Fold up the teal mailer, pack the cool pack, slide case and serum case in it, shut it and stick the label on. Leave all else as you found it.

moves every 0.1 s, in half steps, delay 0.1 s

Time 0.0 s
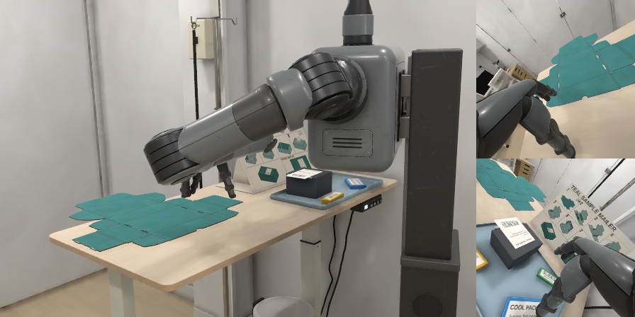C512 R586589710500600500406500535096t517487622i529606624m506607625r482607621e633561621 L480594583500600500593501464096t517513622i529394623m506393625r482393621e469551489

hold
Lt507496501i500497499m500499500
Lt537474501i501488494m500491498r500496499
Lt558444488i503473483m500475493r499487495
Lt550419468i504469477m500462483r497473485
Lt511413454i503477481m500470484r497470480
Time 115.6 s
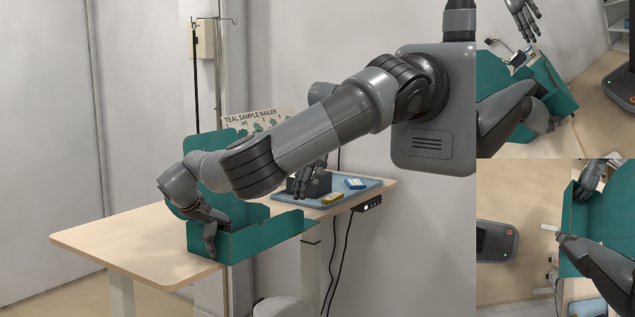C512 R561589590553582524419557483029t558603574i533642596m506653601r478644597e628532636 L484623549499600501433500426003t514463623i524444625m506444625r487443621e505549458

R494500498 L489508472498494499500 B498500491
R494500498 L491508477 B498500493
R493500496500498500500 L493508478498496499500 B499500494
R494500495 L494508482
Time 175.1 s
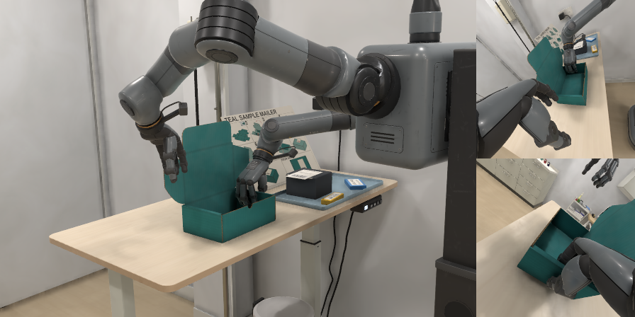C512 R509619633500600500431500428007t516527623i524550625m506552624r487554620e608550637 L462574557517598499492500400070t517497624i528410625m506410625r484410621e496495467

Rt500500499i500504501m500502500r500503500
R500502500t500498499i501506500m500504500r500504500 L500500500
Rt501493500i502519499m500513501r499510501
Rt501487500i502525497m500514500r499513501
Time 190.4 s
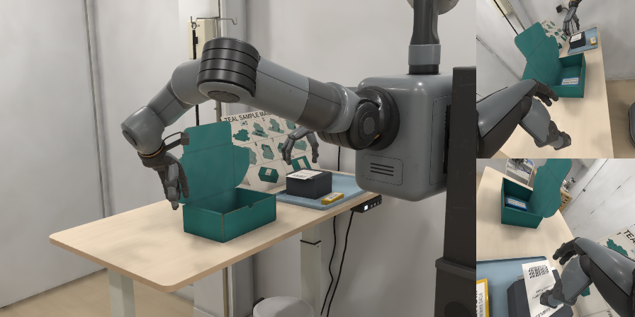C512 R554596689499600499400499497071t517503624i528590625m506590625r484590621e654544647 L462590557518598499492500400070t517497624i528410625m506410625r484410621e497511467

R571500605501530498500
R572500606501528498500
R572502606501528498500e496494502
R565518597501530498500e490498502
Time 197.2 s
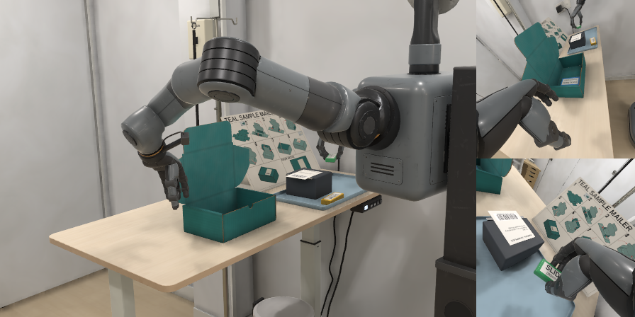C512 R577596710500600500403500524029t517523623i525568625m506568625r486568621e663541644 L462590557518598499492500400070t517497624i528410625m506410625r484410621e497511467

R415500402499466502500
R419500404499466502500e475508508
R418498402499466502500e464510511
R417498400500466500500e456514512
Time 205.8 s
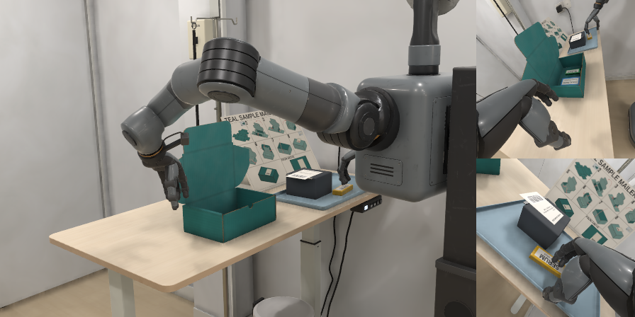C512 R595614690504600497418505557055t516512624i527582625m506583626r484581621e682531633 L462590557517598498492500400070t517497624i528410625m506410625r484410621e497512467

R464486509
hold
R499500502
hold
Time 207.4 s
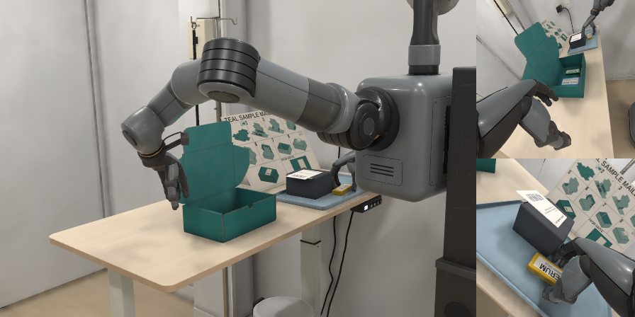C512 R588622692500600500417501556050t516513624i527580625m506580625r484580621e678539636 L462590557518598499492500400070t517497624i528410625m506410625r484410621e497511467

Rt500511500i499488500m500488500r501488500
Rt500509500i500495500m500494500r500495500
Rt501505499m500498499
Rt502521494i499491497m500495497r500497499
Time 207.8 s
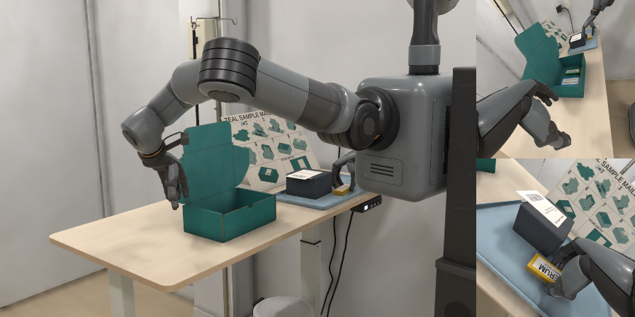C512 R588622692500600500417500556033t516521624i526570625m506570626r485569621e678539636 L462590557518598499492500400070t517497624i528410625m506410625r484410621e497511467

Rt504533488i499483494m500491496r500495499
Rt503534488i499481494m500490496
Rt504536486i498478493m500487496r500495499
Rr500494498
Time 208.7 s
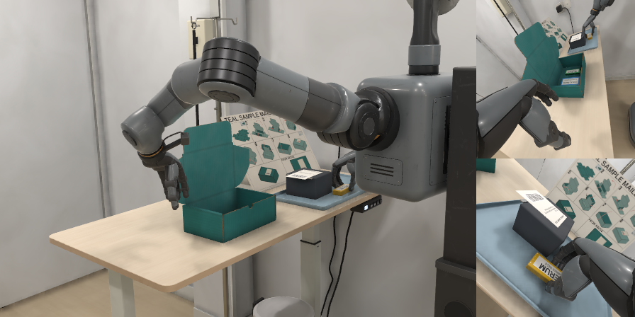C512 R588622692500600500417501556030t517523623i526570624m506569625r485569621e678539636 L462590557517598499492500400070t517497624i528410625m506410625r484410621e497511467

R500494500t502523493i499486496m500492497r500497499
R499464502i499487497m500492498
R497428500t501523494
R492398494500496500500t502524493i499486496
R479388482500492500500
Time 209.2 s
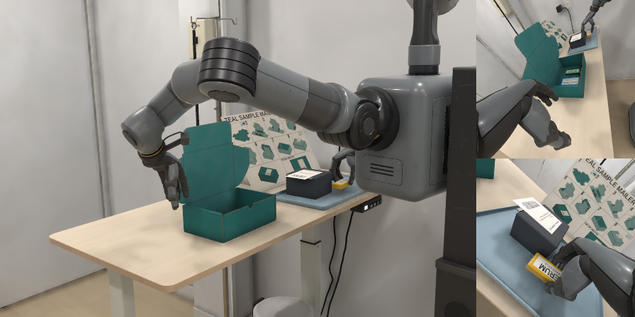C512 R587608692500600500417500555031t517523623i526570625m506569625r485569621e680532634 L462590557517598498492500400070t517497624i528410625m506410625r484410621e497511467

R447416455500478500500
R418456430500466500500
R404482418499460502500t502526492i499485496m500491497e463520529
R399494414497458500500e449530535
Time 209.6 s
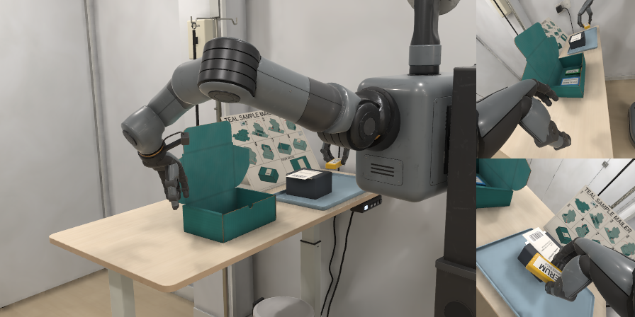C512 R574596681500600500408500539031t517523623i526569624m506569625r485569621e676531637 L462590557517598499492500400070t517497624i528410625m506410625r484410621e497511467

R396498412500456500500e439538538
R399500412500456500500e433538535
R399500412499458502500
R398498413499458502500
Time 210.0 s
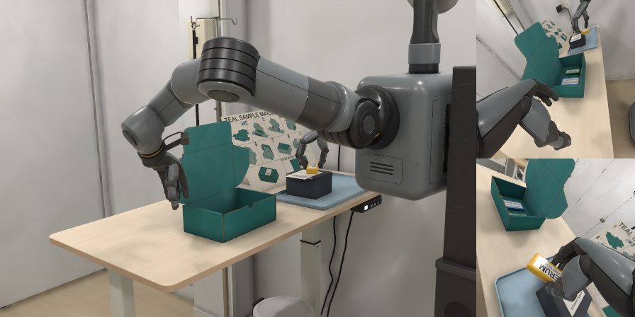C512 R552596661501600500400501507030t516523623i526569624m506569625r485569621e661540645 L462590557517598499492500400070t517497624i528410625m506410625r484410621e497511467

R398498413500458503500
R399498412500458503500
R399498412500458500500e390522509
R401498413500458500500e384512501
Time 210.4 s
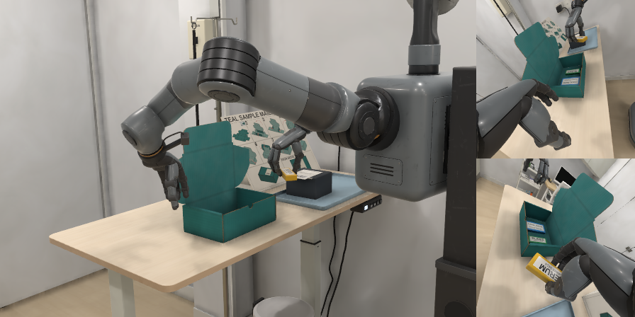C512 R529596642500600500403500474030t516523623i526569624m506569625r485569621e638547649 L462590557517598498492500400070t517497624i528410625m506410625r484410621e497511467

R399500412499458502500
R401500413500458503500
R399498412500458503500
R402502414502460501500
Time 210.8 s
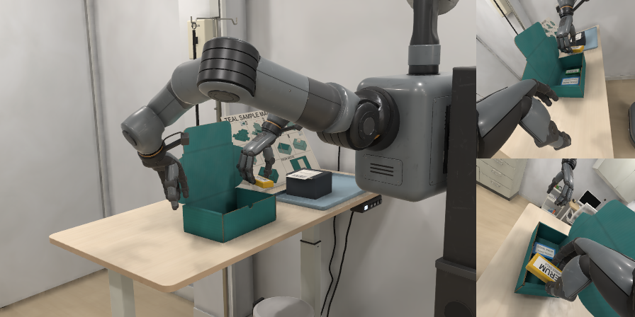C512 R507596623500600500417500444030t516523623i526569624m506569625r485569621e610550644 L462590557517598498492500400070t517497624i528410625m506410625r484410621e497511467

R411524419502462501500
R425554431499468502500e402516433
R456584460499482502500e442528448
R486600488500494503500
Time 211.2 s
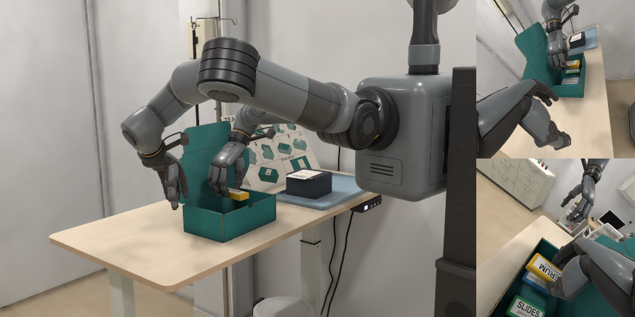C512 R488604606501600499435500424030t516523623i526569624m506569625r485569621e589553631 L461590557517598499492500400070t517497624i528410625m506410625r484410621e497511467

R500578503
R505544504
R503516503 L502498501
hold
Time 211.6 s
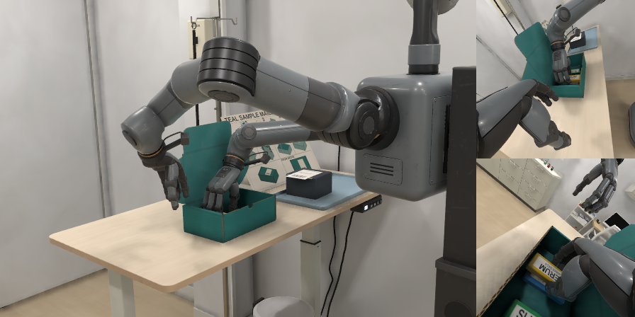C512 R488619606500600499435499424030t516523623i526569624m506569625r485569621e589559628 L462590557517598498492500400070t517497624i528410625m506410625r484410621e497511467

R498500499 L500500497
hold
hold
hold
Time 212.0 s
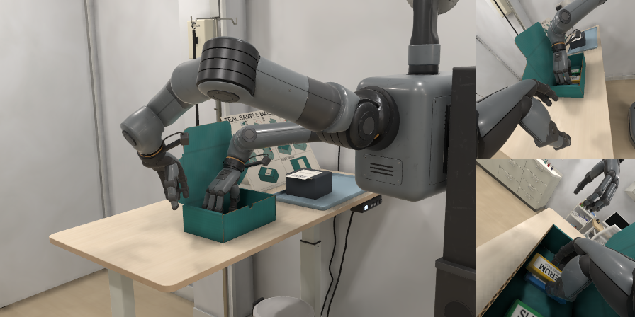C512 R487619606500600500435500424030t516523623i526569624m506569625r485569621e589559628 L462590557518598499492500400070t517497624i528410625m506410625r484410621e497511467

L500500500
L502502501
L508504506500502500500
L517510514501506498500
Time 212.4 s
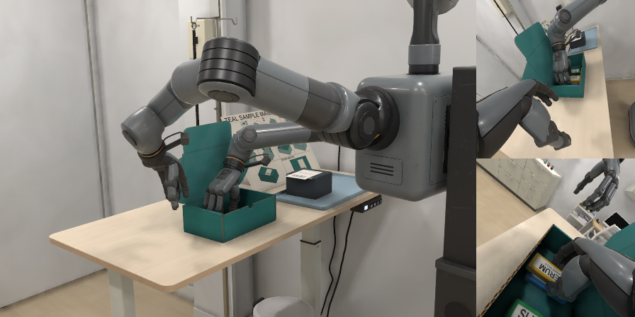C512 R487619606500600500435500424030t516523623i526569624m506569625r485569621e589559628 L462591557517598499492500400070t517497624i528410625m506410625r484410621e496512467

L527514523501508498500
L532516533503508500500e485558490
L533514538504508501500e485576487
L530508536507506504500e491590482
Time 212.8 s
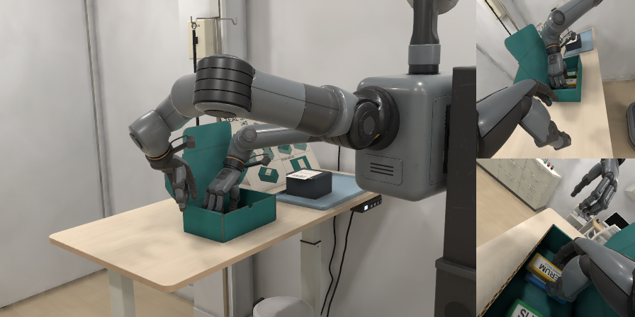C512 R487619606500600500435500424030t516523623i526569624m506569625r485569621e589559628 L468594563518598499486501401070t517497624i528410625m506410625r484410621e493525464

L523494538512500508500e499592483
Re503504500 L511484530515492510500e510596479
L496476520515484513500e521600476
L482470509515478513500e527594481
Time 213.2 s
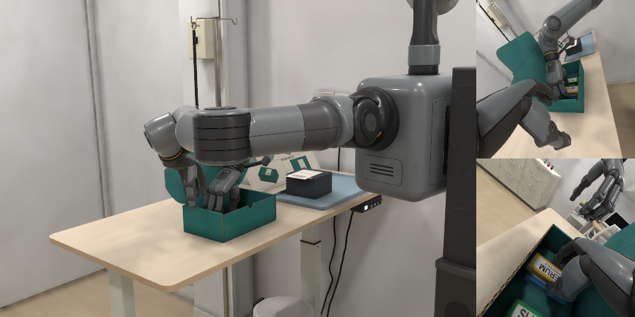C512 R487619606500600499435499424030t516523623i526569624m506569625r485569621e589559628 L471592570512599508489510401070t517497624i528410625m506410625r484410621e495546460

L473466495517474511500e533584483
L468468486515472510500e536570483
L467472480511474509500e532558488
L474478481508480506500e525540492
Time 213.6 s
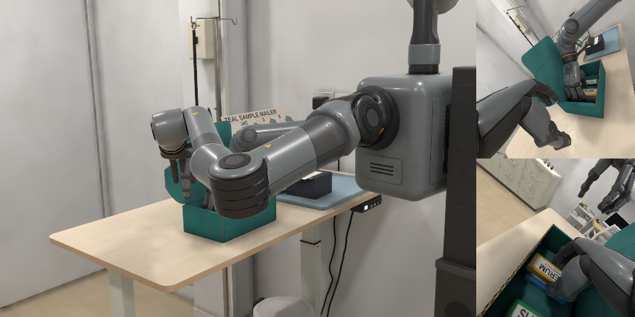C512 R487619606500600499435500424030t516523623i526569624m506569625r485569621e589559628 L464585569501598521508521402070t517497624i528410625m506410625r484410621e502562456

L483486486505486504500e518526494
R502500501
hold
hold
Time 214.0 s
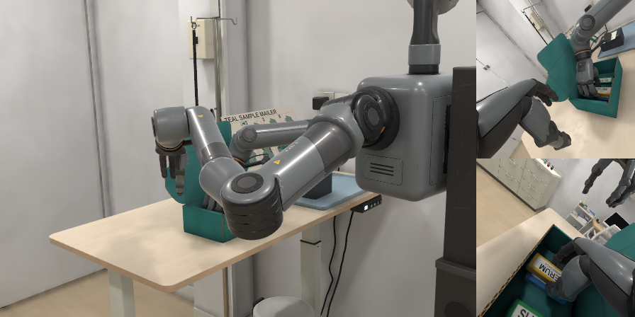C512 R488619606500600500435500424030t516523623i526569624m506569625r485569621e589559628 L461582566496597524516524404070t517497624i528410625m506410625r484410621e505565456

hold
Rt501517496i499491498m500494498r500498500 Lt500504500i500497500m500496500r500496500
Rt500504500i500498500m500499500r500499500 Lt500510500i501491500m500491500r499490500
Rt500499500i500501500m500501500r500501500 Lt500514499i501487500m500486500r499487500
Rt500499500i500501500m500501500r500502500 Lt500512498i501489499m500487500r499487500
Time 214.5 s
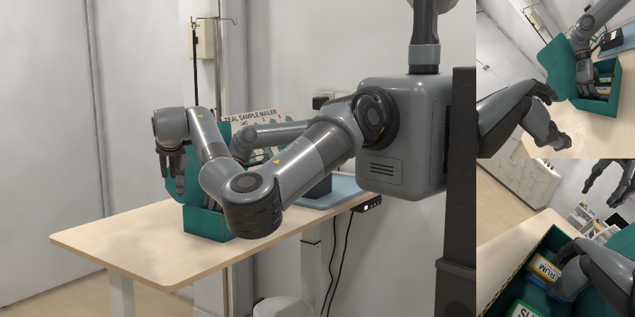C512 R488619606500600500435500424033t516521624i526570625m506570625r485569621e589559628 L461582567496597524516524404084t517504624i528403625m506403625r483403621e505565456

Rt500499500i500502500m500502500r500502500 Li501493499r499493500
Rt500498500i500502500m500503500r500503500 Lr500497500
Rt500494500i501507500m500507500r499506500
Rt501493500i501508500m500508500r499508500
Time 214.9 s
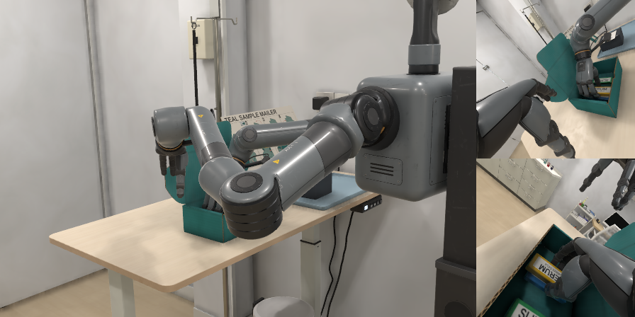C512 R488619606500600500435500424038t516519624i526573625m506573625r485573621e589559628 L461582567496597524516524404096t516513622i529395624m506393625r482393621e504565456

R498500499
Rt500498500m500503499
hold
Rr500501500
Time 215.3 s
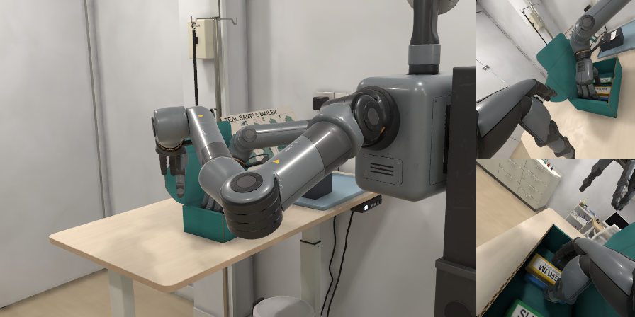C512 R487619606500600499435500424051t517513624i527580625m506580624r484580621e589559628 L461582567496597524516524404096t516513622i529395624m506393625r482393621e504565456

hold
hold
R503482500
R503434500e507466519
R509396505498504499500e511448530
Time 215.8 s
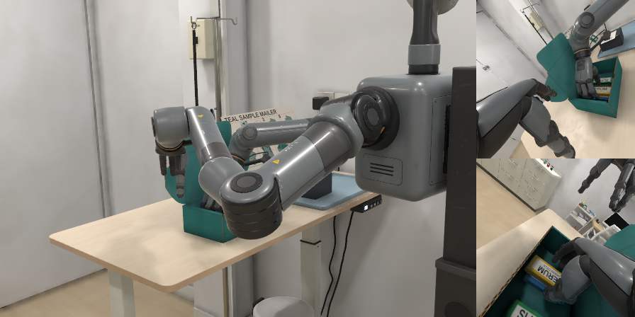C512 R488613606500600499435499424051t516513624i527580625m506580624r484580621e589556630 L461582567496597523516524404096t516513622i529395624m506393625r482393621e505565456

R526392522492518494500 L501498498
R546412547482534490500
R567446575473550485500
R578474590470558483500 L508502512503496503500
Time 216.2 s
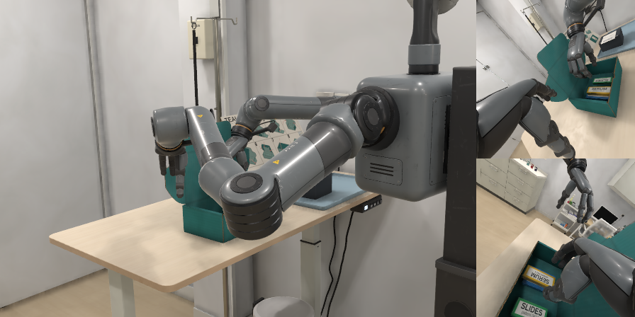C512 R497594615505599487418497442051t516513624i527580625m506580624r484580621e602550640 L461582566496597524516524404096t516513622i529395624m506393625r482393621e505565456

R572488582472554484500e593498539 L528504535513482509500e515510492
R561490567475548486500e579492528 L545508552522472514500e522518490
R554490557476544488500 L556508555527470515500e529548503
R547490553477542493500 L559506558527468515500
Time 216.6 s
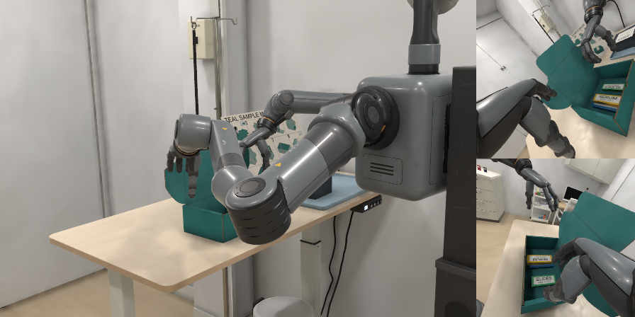C512 R512591630505594466402498478051t516513624i527580625m506580624r484580621e621549647 L469583576483592535530538413096t516513622i529395624m506393625r482393621e509571455

R541490553476542498500 L558506565528468516500
R541490556474542499500 L558506568528468516500
R543492555475544502500 L558508571528468516500
R541490553473546504500 L560510572528468516500
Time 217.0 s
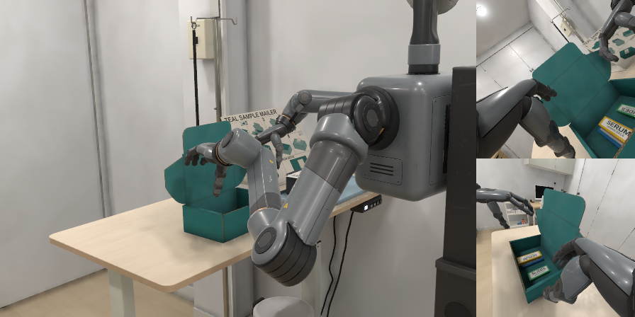C512 R520588641491586449401497512051t516513624i527580625m506580624r484580621e637550649 L480584591464580547544559433096t517513622i529395624m506393625r482393621e523597472

R537488558472548505500 L553522571527468518500e611578595
R530486576469550505500 L526554572522472514500e600550577
R506484589472546505500 L500582565515482510500e573528559
R461488595485528503500e459502505 L480590548e537512534
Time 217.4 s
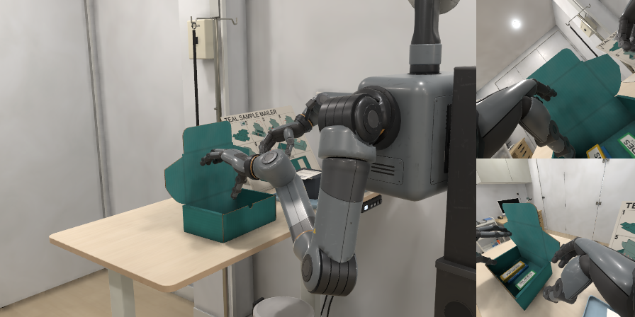C512 R525584657466572439412499548051t516513624i527580625m506580624r484580621e648549648 L486594607446568550550574454096t517513622i529395624m506393625r482393621e544610489

R420492587e401508508 L471580528502498501500e510504516
R395496571e367508499 L474556512e502502507
R387502540e361504487 L486536501
R397510486e391500483 L497524497
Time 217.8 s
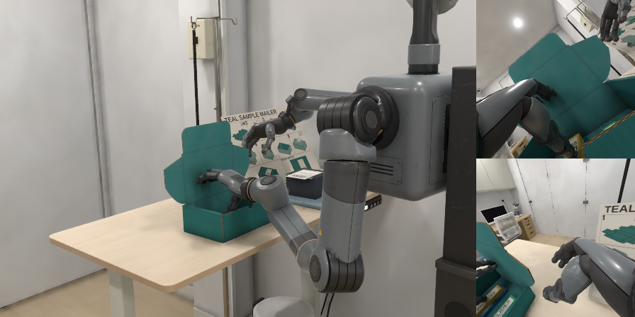C512 R505583673464570438414500551051t516513624i527580625m506580624r484580621e622551647 L482605611445567550550574455096t517509623i529395624m506393625r482393621e546610492

R415514452 L497524497t500505499
R453510465 L494520500t500509498
R484506491 L493518502499500502500t501513496
Lt501515495
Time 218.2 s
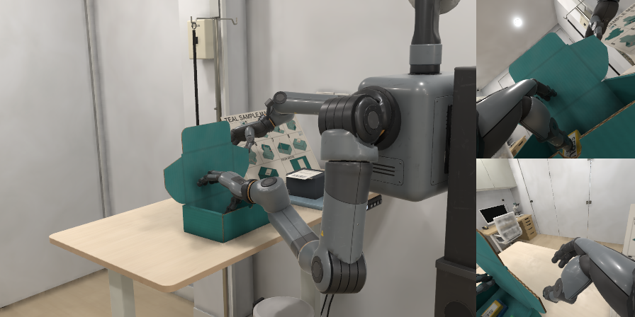C512 R494585666464571439414500551051t516513624i527580625m506580624r484580621e614551645 L483606611446567550550574455093t517503624i529395624m506393625r482393621e546611492

Lt501517495
R496502502 Lt501518494
R494502500498500499500 Lt502519494
R493502502 Lt502520492
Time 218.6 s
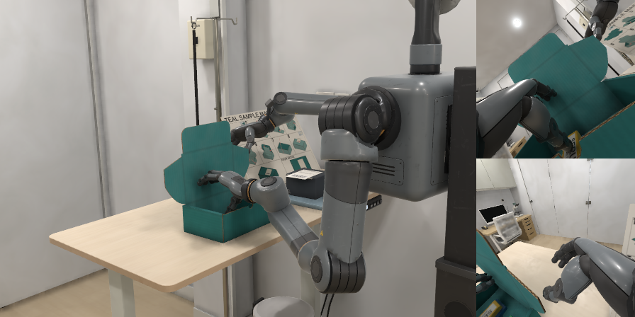C512 R494585666464571439414500551051t516513624i527580625m506580624r484580621e614551645 L483606611446567551549574454094t516504624i529395624m506393625r482393621e546611492

R492504504 Lt502522491
Lt503523491
R494502500 L494520498t503524490
Lt503525489
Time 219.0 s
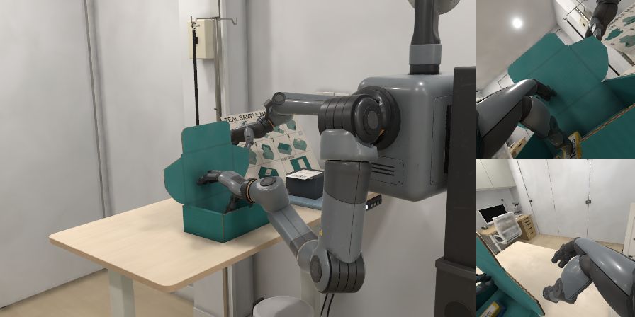C512 R493585666464571439414500551051t516513624i527580625m506580624r484580621e613551645 L483606611446567551549574455095t517506624i529395624m506393625r482393621e546611492

Lt503526489
R500502497t500504500i500497500m500497500r500497500 Lt502527488
R508502478t501505500m500499500r500495500 Lt502526488
R517502462500498500500t501517498i499491499m500496500 Lt501526488
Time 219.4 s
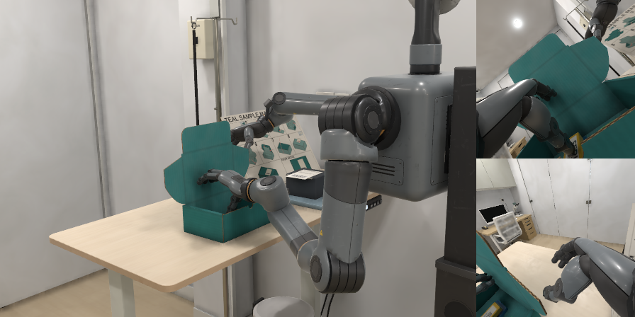C512 R494585664464571439414500551046t517516624i526578625m506579624r485578621e615551645 L483605611446567551549574455096t518510623i529395624m506393625r482393621e546611492

R525502458t500501500i500499500m500500501r500498500 Lt501525488
R528502461t501511498i499493499m500495499
R522504456t500492501i500502500m500498500 Lt500525488
R509504450t500491501 L491526498
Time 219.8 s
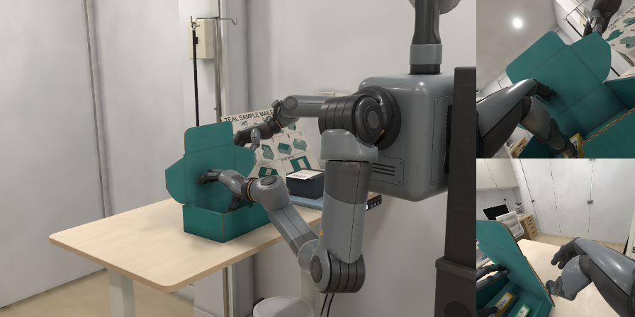C512 R500585654464571439414500550030t517527622i526572624m506575624r485576621e625551648 L483605611446567551549574455096t518511622i529395624m506394625r482393621e546611492

R493502447t500487502e510490503
R482502450497502500500t500488501e499492502 Lt500524488m500498499
R474504460490514505500t501490500
R471506470485524508500 Lm500497499
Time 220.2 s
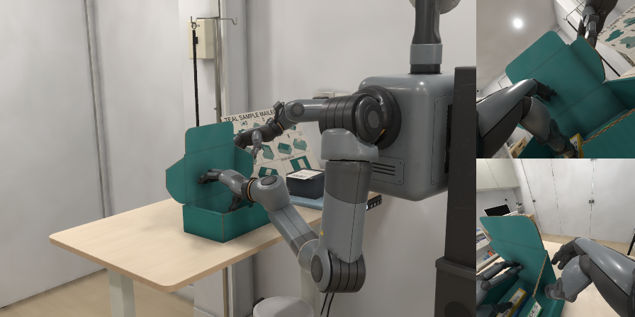C512 R498585644460569439416500554045t515514624i526575624m506575625r485576621e627550648 L483605611446567551549574455096t518512622i529395624m506394624r482393621e546610492

R469506471487522510500t502497500 Lt499523488
R466506471489516507500t502500500
R476506482t502502500 Lm500498500
R488504495499504502500t502504500 Lm500499500
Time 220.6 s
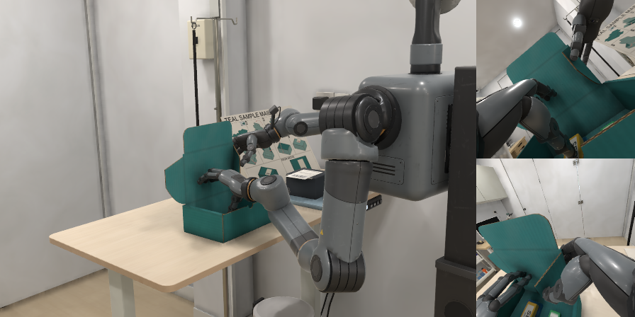C512 R493586638450562439423500564047t517512623i526576624m506575625r485576621e626555647 L483605611446567551550574455096t518512622i529395624m506392624r482393621e546611492

Rt502504500 Lm500500501
Rt501504500
R495502503t501500500i500499500m500498500r500498500 Lm500501500
R492502504t500499500i500496500m500495500r500495500
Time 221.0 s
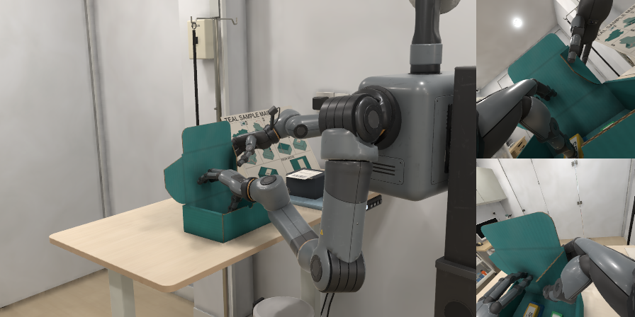C512 R493585638449562440423500564044t517515623i526575624m506575625r485575621e626555647 L483605611446567551550574455096t518512622i529395624m506392625r482393621e546611492

R490502505m500495500r500495500 Lt499523489
R492504506i500496500m500495500r500495500 Lt499522489
R492504506t500501500i500496500m500501500r500495500
R489502507i500496500m500501500r500495500
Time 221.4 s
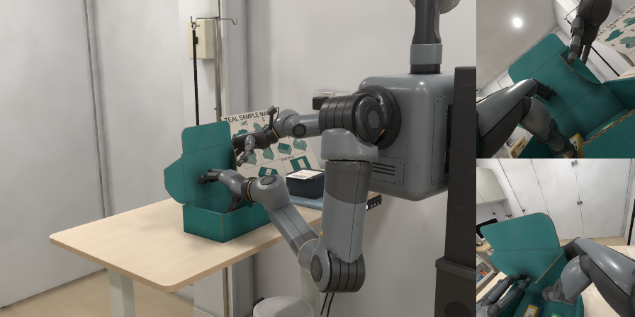C512 R492585639449561440423500564042t517512623i526571624m506570625r485569621e625555647 L483605611446567551550574455096t518511622i529395624m506393624r482393621e546611492

R491502508i500496500r501494500
R492504506i500496500r500500499
R490504505i500496500 Lt498521490
R491504508i500498500r500502500 L491526498t498520490
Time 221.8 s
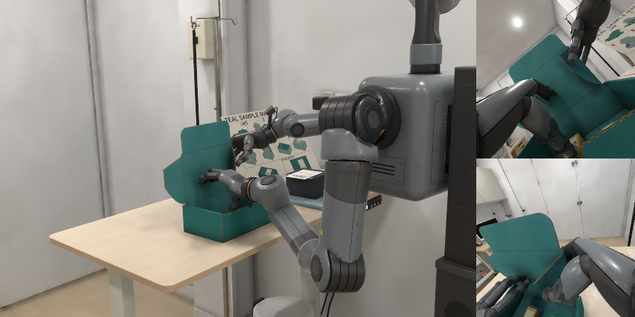C512 R491585640449562440423500564041t517512623i525567625m506572625r486567621e624555646 L483605611446567551550574455096t518511622i529395624m506393624r482393621e546611492

R491504508t501515499i500495499m500496499r500499500
R492504506t502530494i499488496m500492497r500497500 L491526498t499520490
R492504506t502527495m500493498r500497499 Lt499520491
R493502505t501521495i499485495m500492498r500497499 Lt499519491
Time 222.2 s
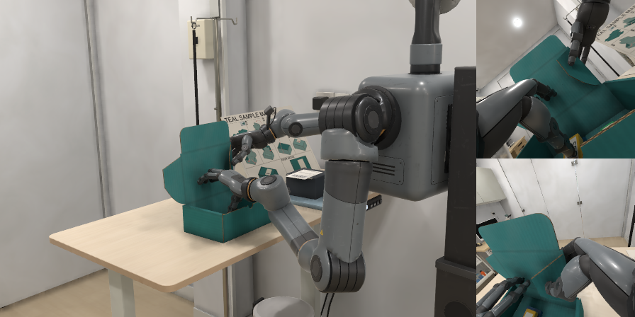C512 R490586641449562440423500564015t518532621i525560623m506565622r486565620e623555646 L483605611446567551550574455096t517511623i529395624m506393624r482393621e546611493

Ri499485495m500493499
Rt500509497i499485495m500493499 Lt499519491
Rt501511496i499486495m500494499r500499500
Rt501514495i499486495m500495500r500499500
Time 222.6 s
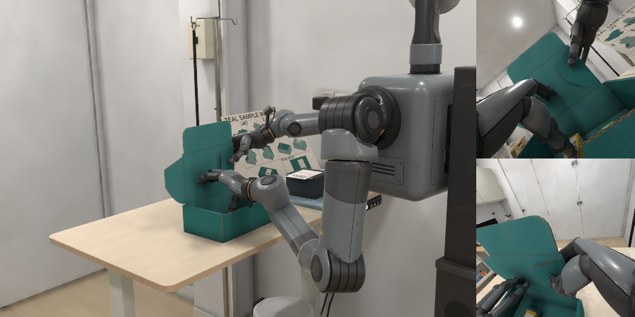C512 R489585641449562440423500564004t517536621i524554622m506557621r486563620e622555646 L483605611446567551550574455096t517511623i529395624m506393624r482393621e546611492

Rt502516494i499485494m500496500r500498500 Lt499518491
Rt502519493i499483493m500495499 Lt499518492
Rt502521492i498481492m500494498r500498500 Lt499517492
Rt502519493i499484493 L493524496t499508497i500502501m500502500r500501500
Rt501508497i499493497m500498499r500499500 L498504493t499495500i499507501m500508500r501507500
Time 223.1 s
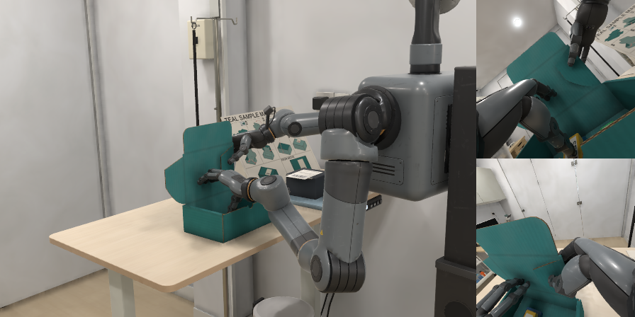C512 R489585641449562440424500565002t517535621i524553624m506554622r486561620e623555646 L483605611446568551550574455096t517510623i529395624m506393624r482393621e546611492

Rt500500499i500501500m500501500r500501500 L503478487t499489500i499511500m500513500r501511500
Rt500499500i500502500m500502500r500503500 L514434478502500501500i499512500m500513500r501511500
R500504500t500499500i500502500m500503500r500504500 L525400464500502497500t500491501i499510500m500512500r501511500e483494480
Rt500498500i500502499m500503500r500504500 L511416444496510480500i499512500m500512500r501511500e459488465
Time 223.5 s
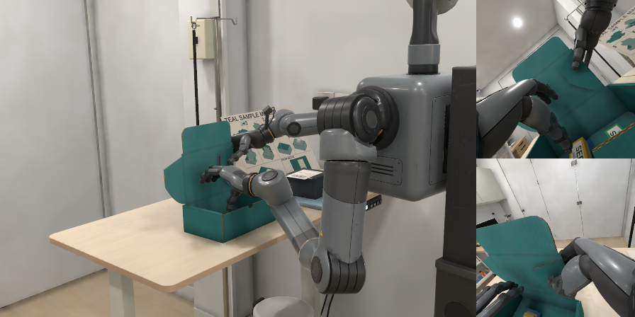C512 R489586641449562440424500565006t517533621i524555624m506556622r486562620e623555646 L486596607447568550551573454074t516499626i528409625m506407624r483405621e545610489

Rt500496500i500505499m500506500r500505500e499492502 L489452430491520461500t500496498i499511500m500512500r501511500e438476447
R498500499t499488501i501515500m500513501r499510501 L482474435489522457500t500491499i499511499m500512500r501511500e433468443
R500496500t499480501i502523500m500516502r499513501 L488486458492516472500t500489500i500505500m500505500r501510500
R506494502t500473501i502523501m500518502r499515501 L495494478495508485500t500489500i500503500m500505500r500505500
